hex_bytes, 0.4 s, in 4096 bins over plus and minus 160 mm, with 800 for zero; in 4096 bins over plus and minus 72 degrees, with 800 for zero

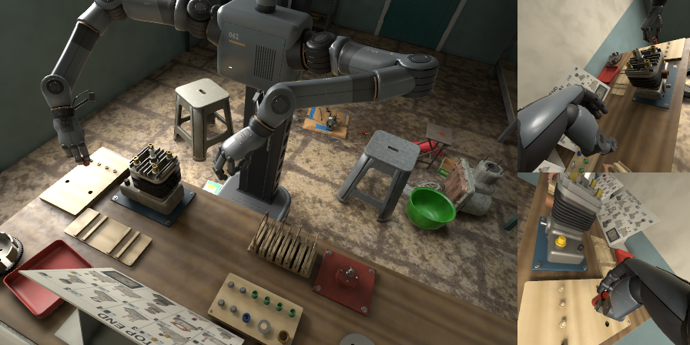R -505 741 729, -1 100 -1, 41 -1 -91, 10, tips 17 33 123, 25 60 125, 6 60 124, -13 41 57. L -12 589 569, 0 100 0, 87 0 50, 47, tips 17 -15 124, 26 -78 125, 6 -78 125, -13 -40 66. Base. Camera 832, 7 72 69, 100 -9 0

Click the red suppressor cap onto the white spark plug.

9BA9A1359800800800FFF8028537D88007C67F58007DC7F37FF8177F9800800800800800800818800800800800800800800800800800800800800800800
